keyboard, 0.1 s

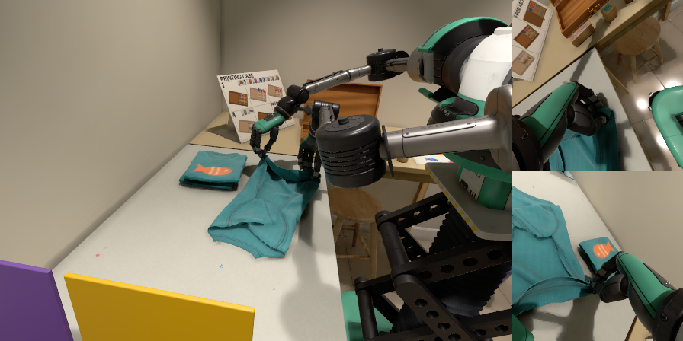R 40 360 809, -8 100 -4, -91 -9 -42, 0, tips 14 44 121, 18 57 125, 4 54 125, -13 51 122, -27 53 109. L 211 397 754, -2 96 -27, -3 -27 -96, 18, tips 15 -32 124, 21 -64 125, 4 -65 125, -12 -63 122, -28 -67 109. Base. Camera 438, 2 47 88, 100 -5 0

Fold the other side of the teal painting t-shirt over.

R> d2 L> a4 r14 s12 i3 z11 thumb 0 -2 0 index 0 1 0
